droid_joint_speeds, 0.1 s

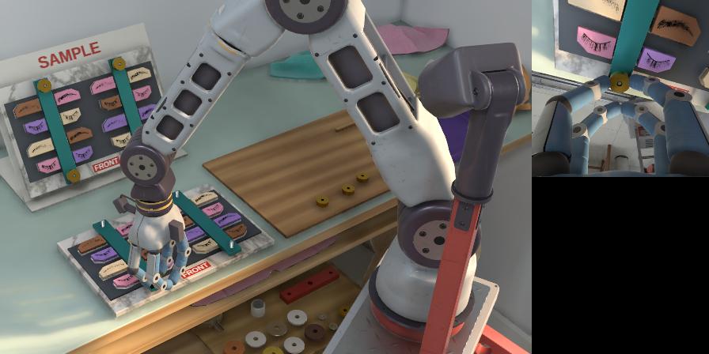R joints -20 27 122 3 34 115, 701 157 46, -7 1 -100, -13 -99 0, 19, tips 18 -18 146, 18 17 146, -18 6 143, -18 -6 143. Torso joints 383. Base. Camera 94 1056 1051, 34 -73 -59, -89 -46 5

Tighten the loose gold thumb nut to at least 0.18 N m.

[0.00, 0.01, -0.01, 0.18, -0.09, 1.89, 0.96, 0.000, 0.000, 0.000, 0.000, 0.000, 0.000, 0.000, 0.000, 0.000, 0.000, 0.000, 0.000, 0.000, 0.000, 0.000, 0.00]
